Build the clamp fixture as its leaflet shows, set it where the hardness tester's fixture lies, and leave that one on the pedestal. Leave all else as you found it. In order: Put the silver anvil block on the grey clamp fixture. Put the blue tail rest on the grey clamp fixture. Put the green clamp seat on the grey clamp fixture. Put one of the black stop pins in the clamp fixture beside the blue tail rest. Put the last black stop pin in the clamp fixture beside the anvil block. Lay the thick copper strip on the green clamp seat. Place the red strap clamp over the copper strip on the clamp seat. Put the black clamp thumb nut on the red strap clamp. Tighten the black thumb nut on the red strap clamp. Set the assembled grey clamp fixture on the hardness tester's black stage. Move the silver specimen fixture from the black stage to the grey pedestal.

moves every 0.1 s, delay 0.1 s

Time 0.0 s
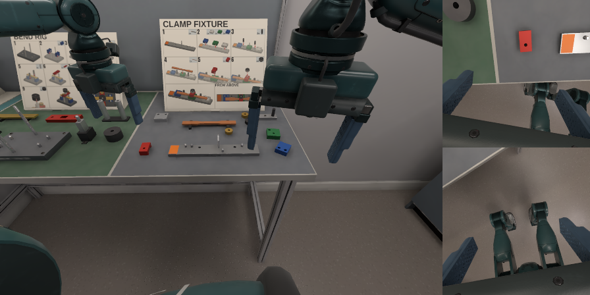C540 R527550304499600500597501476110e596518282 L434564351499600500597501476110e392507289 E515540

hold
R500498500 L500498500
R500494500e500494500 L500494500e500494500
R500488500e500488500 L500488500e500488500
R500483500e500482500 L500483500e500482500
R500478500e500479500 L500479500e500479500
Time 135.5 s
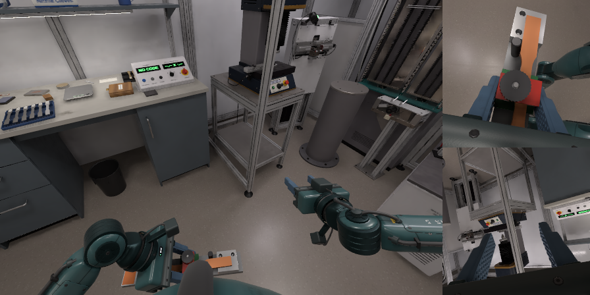C540 R557608339490542590401500489060e628554269 L484629289561579507511500401044e408610228 E494540

B515481503
B516479504
B518477504
B519475504
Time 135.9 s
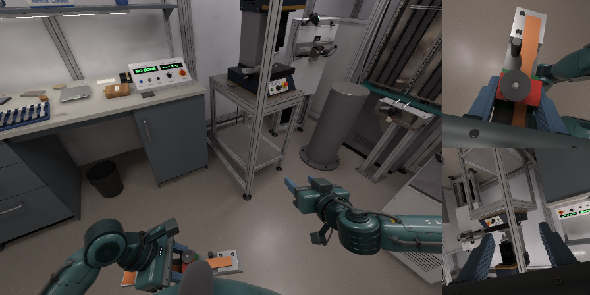C540 R557607339490542590401500489060e628554269 L484629289561579507511500401044e408610228 E494540

B521474504
B522472505
B523471505
B524470506
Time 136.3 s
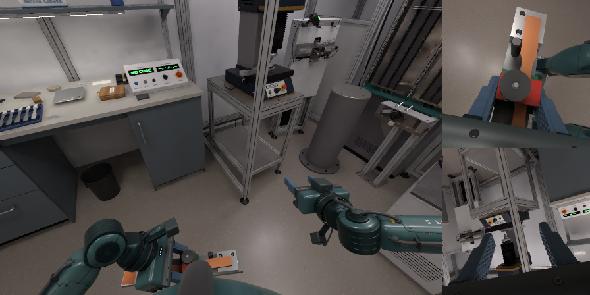C540 R557608339490542590401500489060e628554269 L484629289561579507511500401044e408610228 E494540

B525468506
B526466506
B527465506
B528464506
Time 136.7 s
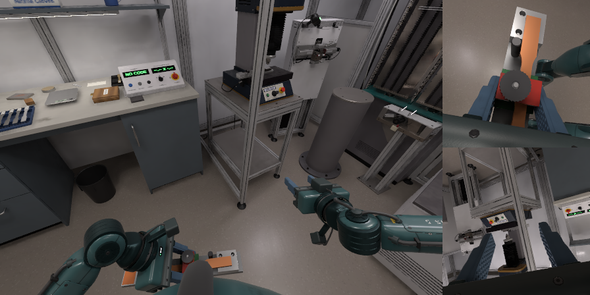C540 R557607339490542590401500489060e627554267 L484629289561579507511500401044e406610226 E494540

B529464506
B529463506
B530462507
B531460507
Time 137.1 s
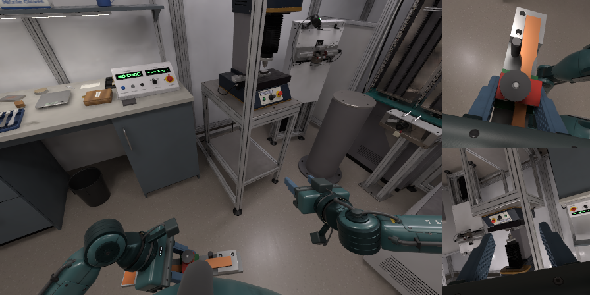C540 R557607339490542590401500489060e628554269 L484629289561579507511500401044e408610228 E494540

B532460507
B533459507
B533459507
B533458507
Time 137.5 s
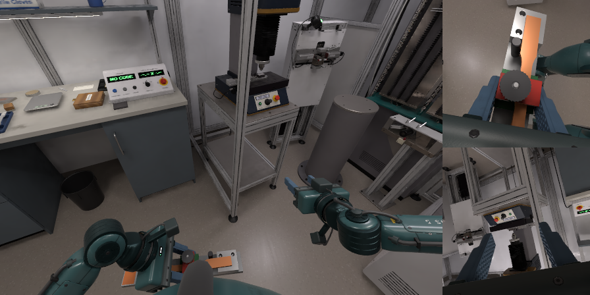C540 R557608339490542590401500489060e628554269 L484629289561579507511500401044e408610228 E494540

B532458508
B532458508
B533458507
B534457507
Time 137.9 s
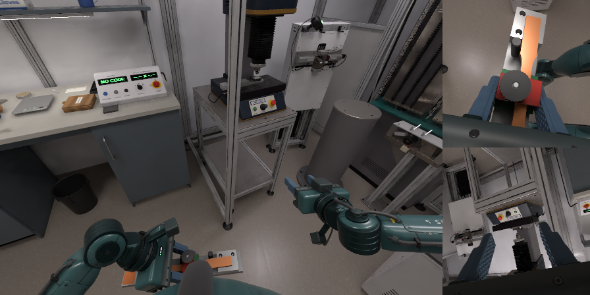C540 R557607339490542590401500489060e628554269 L484629289561579507511500401044e408610228 E494540

B534458507
B533458508
B533458508
B533458507
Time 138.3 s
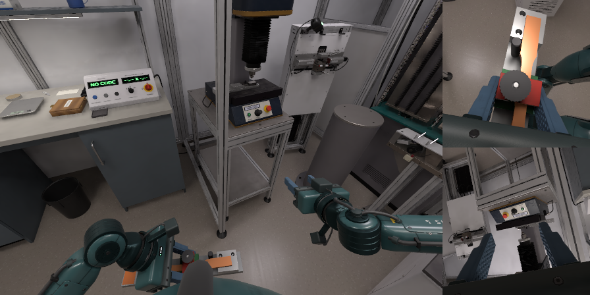C540 R557607339490542590401500489060e628554269 L484629289561579507511500401044e408610228 E494540

B533458507
B532459507
B531460507
B531461507
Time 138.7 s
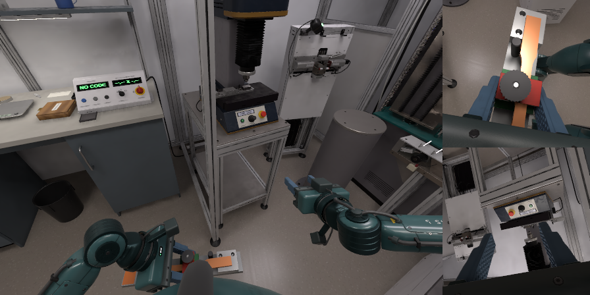C540 R557607339490542590401500489060e628554269 L484629289561579507511500401044e408610228 E494540

B530462507
B529463507
B528464506
B528464506
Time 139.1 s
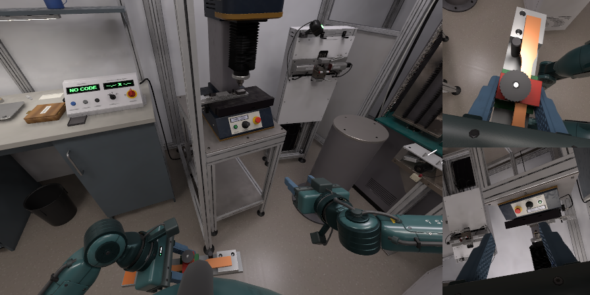C540 R557607339490542590401500489060e628554269 L484629289561579507511500401044e408610228 E494540

B527465506
B526467506
B525468506
B524470505
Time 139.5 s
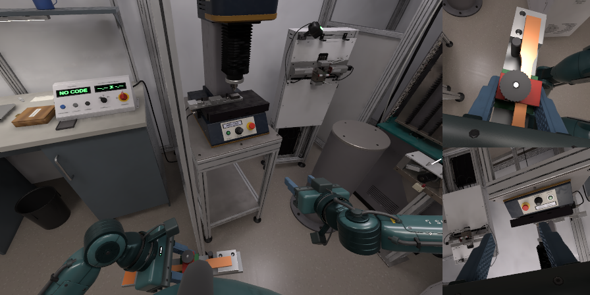C540 R557608339490542590401500489060e628554269 L484629289561579507511500401044e408610227 E494540

L499495499 B523471505
B521473504
B520475504
B519476504
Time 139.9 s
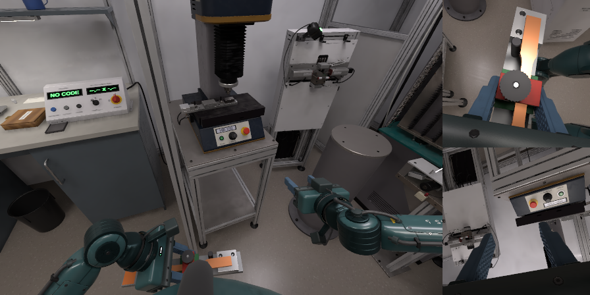C540 R557608339490542590401500489060e627554267 L484629289561579507511500401044e407610226 E494540

B517478504
B516479504
B515481504
B514483503
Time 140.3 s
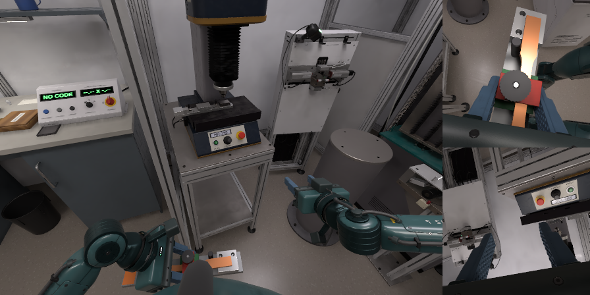C540 R557608339490542590401500489060e627554268 L484629289561579507511500401044e407610227 E494540

B512484503
B510487502
B508489502
B507491501
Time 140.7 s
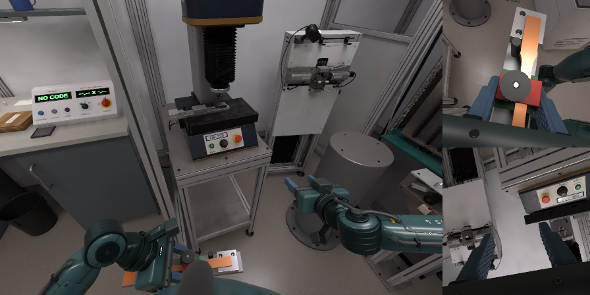C540 R557608339490542590401500489060e628554269 L484629289561579507511500401044e408610228 E494540

B506492501
B505494501
hold
B501499501
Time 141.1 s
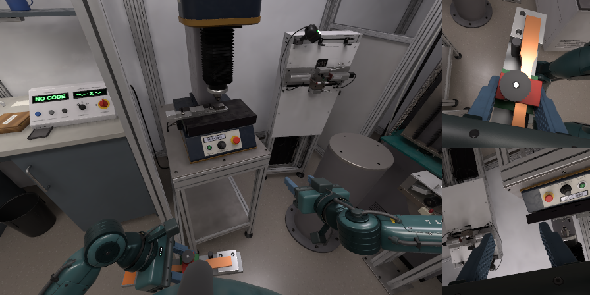C540 R557608339490542590401500489060e628554269 L484629288561579507511500401044e408610227 E494540

B501498501
B504495504
B508490507
B511486509
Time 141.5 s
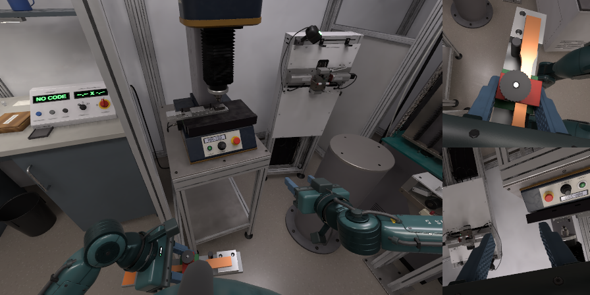C540 R557607339490542590401500489060e628554269 L484629289561579507511500401044e408610228 E494540

B513483512
B516480514
B519476517
B522473519
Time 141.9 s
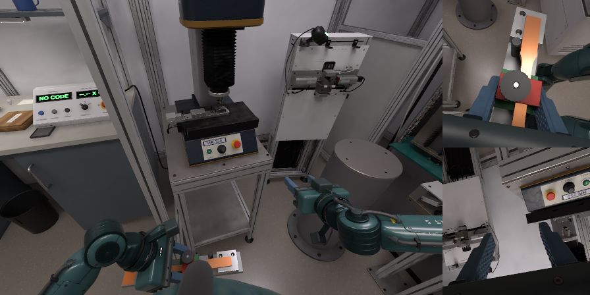C540 R557607339490542590401500489060e629554269 L484629289561579507511500401044e408610228 E494540

B524471521
B525468523
B527466525
B529464526
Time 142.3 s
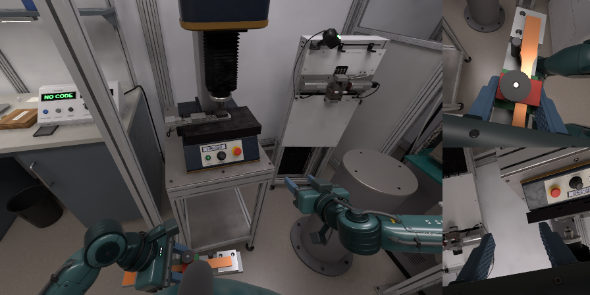C540 R557607339490542590401500489060e627554266 L484629289561579507511500401044e407610227 E494540

B531463527
B531461528
B532461528
B532461528
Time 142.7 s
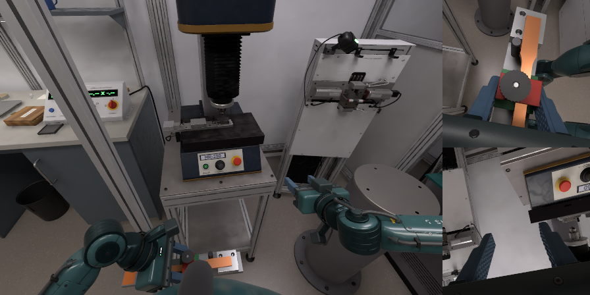C540 R557608339490542590401500489060e628554269 L484629289561579507511500401044e408610228 E494540

B532461528
B531461528
B531461528
B530463527
